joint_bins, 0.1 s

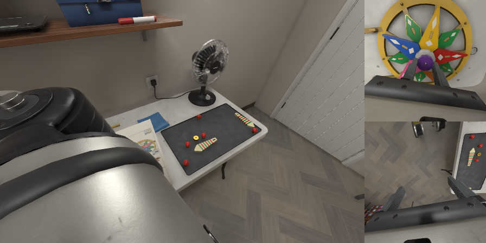R joints 104 32 -68 101 -71 115 -104, 385 -120 1201, 0 0 -100, 0 100 0, 110. L joints 97 133 -129 66 100 -57 -9, -70 686 814, -1 1 -100, -86 51 1, 38. Torso joints 457. Base. Head 49 46. Camera 93 61 1332, 46 52 -72, 75 -66 0

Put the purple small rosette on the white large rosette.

128 128 128 128 128 128 128 255 129 128 127 128 128 129 128 65 128 128 128 128 128 128
